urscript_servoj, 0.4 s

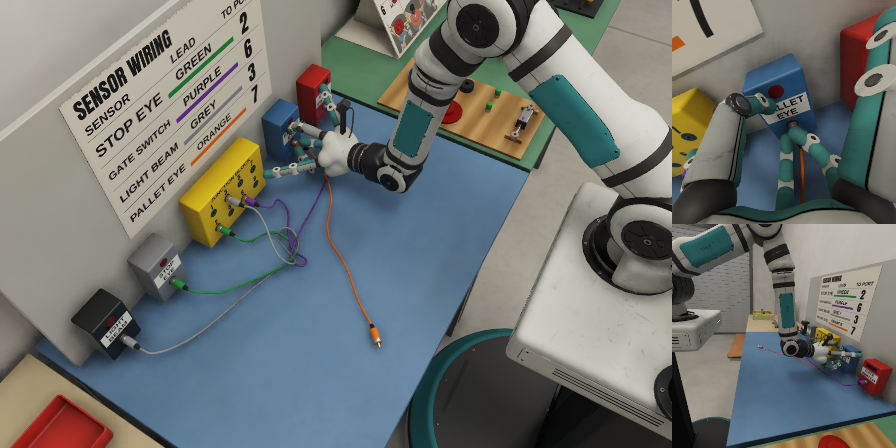R joints 7 51 119 -3 -66 165, 710 -64 71, 97 -7 -24, -25 -25 -94, 31, tips 0 -29 147, 113 -37 129, 5 16 141, -11 23 145, -113 -37 129. Torso joints 688. Base. Camera 207 618 958, 30 -49 -82, -86 -51 -1
servoj([0.1179, 0.8974, 2.0701, -0.0529, -1.1523, 2.8870])
rq_move(205)
set_thumb([0.000, -0.029, 0.147])
set_index([0.113, -0.037, 0.129])
set_middle([0.005, 0.016, 0.141])
set_ring([-0.011, 0.023, 0.145])
set_little([-0.113, -0.037, 0.129])
set_torso([0.688])
set_base([0.000, 0.000, 0.0000])

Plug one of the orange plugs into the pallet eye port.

servoj([0.1186, 0.8996, 2.0701, -0.0525, -1.1527, 2.8848])
rq_move(184)
set_thumb([0.000, -0.028, 0.146])
set_middle([0.021, 0.026, 0.148])
set_ring([-0.016, 0.023, 0.147])
set_little([-0.112, -0.037, 0.129])
set_base([0.000, 0.000, 0.0004])
